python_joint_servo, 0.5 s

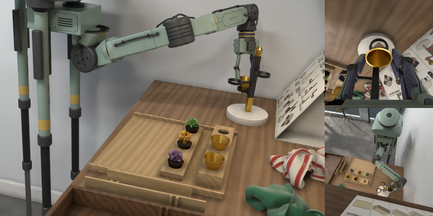R joints 14 114 -92 73 98 -103 116, 803 180 142, 15 -25 -96, 86 51 0, 58. Torso joints 619. Base. Camera 771 -1388 619, -17 91 -39, 97 22 9
arm.servo_j([0.250, 1.983, -1.602, 1.271, 1.705, -1.800, 2.029])
arm.gripper.move(0.058)
torso.move(0.619)
base.move(0.000, 0.000, 0.000)

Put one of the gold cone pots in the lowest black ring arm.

arm.servo_j([0.258, 1.968, -1.622, 1.299, 1.702, -1.770, 2.047])
arm.gripper.move(0.053)
torso.move(0.620)
